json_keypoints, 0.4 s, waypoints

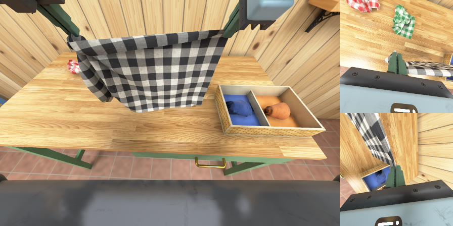R 522 -142 1136, 57 0 -82, 82 0 57, 3. L 518 233 1138, 47 0 -88, 1 -100 0, 2. Base. Head 0 55. Camera 204 0 1243, 57 0 -82, 0 -100 0
{"right": {"points": [453.5, -142.2, 1234.5, 512.7, -141.7, 1129.6, 531.2, -141.7, 1142.4]}, "left": {"points": [461.6, 233.0, 1243.8, 518.5, 222.3, 1138.1, 518.3, 244.6, 1138.1]}, "base": [0.0, 0.0, 0.000], "head": [0.001, 0.960]}

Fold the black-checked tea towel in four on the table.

{"right": {"points": [453.5, -142.4, 1234.6, 512.4, -141.9, 1129.4, 531.5, -142.0, 1142.7]}, "left": {"points": [461.5, 233.2, 1243.8, 518.4, 222.0, 1138.1, 518.3, 245.4, 1138.2]}, "base": [0.3, -0.1, 0.000]}
